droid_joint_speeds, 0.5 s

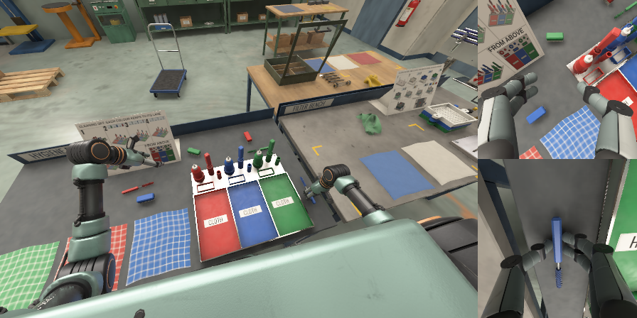R joints -11 39 90 40 -76 -92, 368 -451 18, 4 2 -100, -4 100 2, 14, tips 0 -16 146, 12 15 147, -12 16 147. L joints 17 19 105 37 -93 65, 575 254 250, 43 -30 -85, -58 -82 0, 61, tips 0 40 145, 12 -38 146, -12 -39 146. Torso joints 879. Base. Head -12 54. Camera 125 -16 791, 57 -12 -81, -21 -98 0

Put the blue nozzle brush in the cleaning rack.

[0.00, 0.00, 0.00, 0.00, 0.00, 0.00, 1.00, 0.000, 0.017, -0.007, 0.000, -0.014, -0.005, 0.000, -0.012, -0.005, 0.00, 0.00, 0.00, 0.00, 0.00, 0.00, 0.51, 0.000, 0.000, 0.000, 0.000, 0.000, 0.000, 0.000, 0.000, 0.000, 0.000, 0.000, 0.000, 0.000, 0.00, 0.00]
